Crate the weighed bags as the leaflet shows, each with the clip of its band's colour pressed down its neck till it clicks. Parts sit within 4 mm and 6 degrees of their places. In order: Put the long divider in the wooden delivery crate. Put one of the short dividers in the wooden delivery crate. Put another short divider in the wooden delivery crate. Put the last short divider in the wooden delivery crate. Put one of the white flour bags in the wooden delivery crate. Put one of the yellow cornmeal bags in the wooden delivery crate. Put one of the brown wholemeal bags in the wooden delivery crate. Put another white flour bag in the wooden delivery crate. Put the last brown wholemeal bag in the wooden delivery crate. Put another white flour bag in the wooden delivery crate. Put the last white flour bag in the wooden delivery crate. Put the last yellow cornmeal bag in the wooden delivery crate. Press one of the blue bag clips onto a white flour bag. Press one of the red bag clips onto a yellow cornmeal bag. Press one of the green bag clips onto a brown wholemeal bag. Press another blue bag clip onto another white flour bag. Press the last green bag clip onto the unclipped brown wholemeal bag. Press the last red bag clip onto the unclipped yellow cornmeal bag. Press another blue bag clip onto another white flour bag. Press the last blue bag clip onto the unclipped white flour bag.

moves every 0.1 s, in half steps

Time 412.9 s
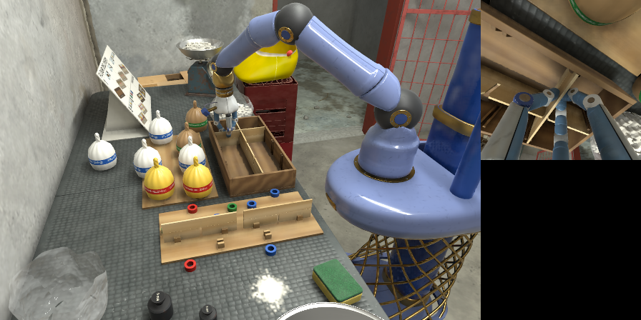C532 R490644522506600500478501598000t500490645i505503645m495503646e534542471

Rt500521487i475485478m527484477
Rt500506497i492495495m509495495
Rt500499500i501500500m499500500
Rt500499500i501501500m499500500
Rt500499500i501501500m499500500
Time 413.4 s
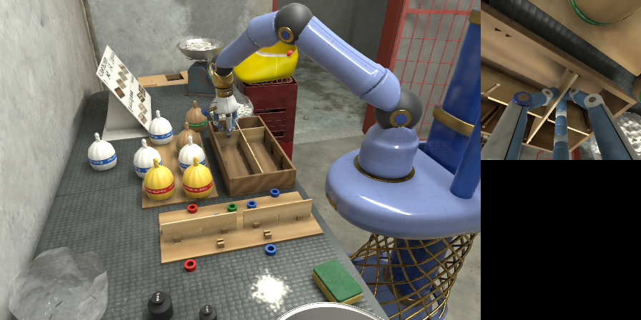C532 R490645522506600500478501598003t500487646i507504646m494504647e534542471

Rt500498499i501500499m499500499
Rt500494500i506503500m493504499
Rt500488500i510506500m486507499
Ri510506501m488506500
Rt500495501m493504501
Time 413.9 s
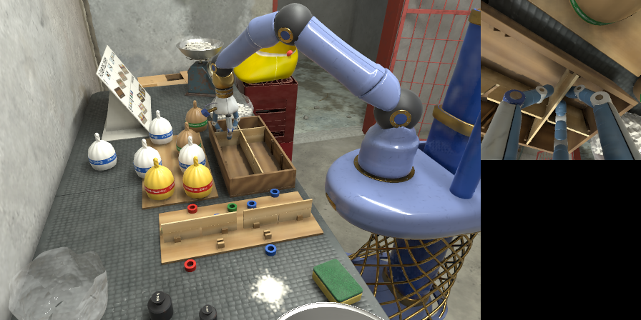C532 R490645522506600500478501598024t500477646i515509646m483509646e534542471

Rt500501501
Ri502501500
Rt500502500
hold
R500498500
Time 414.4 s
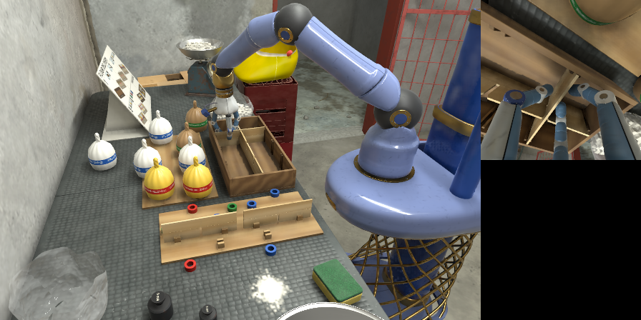C532 R490645522506600500478501598028t500478647i519511646m481511647e534542471

R502494499
R502486499
R500470500
R499456498
R501448489
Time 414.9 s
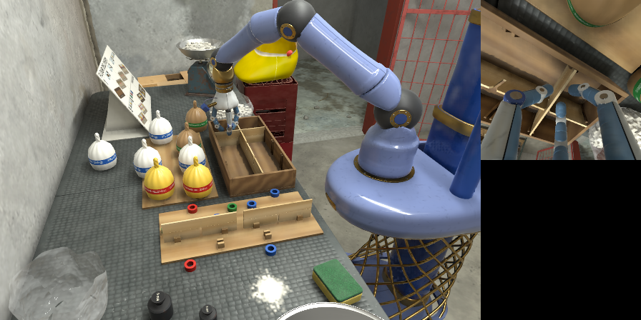C532 R490639522506600501478501598028t500478647i519511646m481511647e536539470

R505448475
R512452448
R516460423
R521466407
R523472400497500500500
